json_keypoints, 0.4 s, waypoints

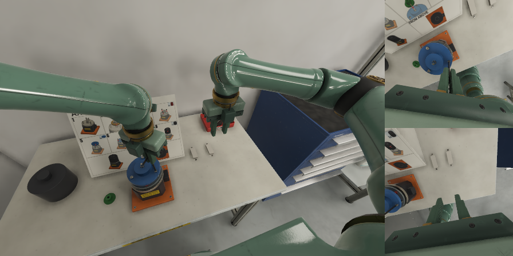R 416 -214 263, 0 0 -100, -3 -100 0, 30. L 396 18 236, 0 0 -100, -66 -76 0, 4. Base. Camera 120 -25 628, 66 -21 -72, -31 -95 0
{"right": {"points": [416.8, -213.3, 382.8, 417.1, -189.0, 262.7, 415.6, -238.5, 262.9]}, "left": {"points": [395.5, 18.9, 355.8, 388.0, 9.3, 235.8, 403.9, 27.7, 235.8]}, "base": [0.0, 0.0, 0.000]}

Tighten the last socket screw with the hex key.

{"right": {"points": [416.8, -213.5, 382.8, 417.1, -189.1, 262.7, 415.6, -238.6, 262.9]}, "left": {"points": [394.9, 17.5, 355.4, 397.1, 8.0, 235.4, 393.4, 27.7, 235.4]}}
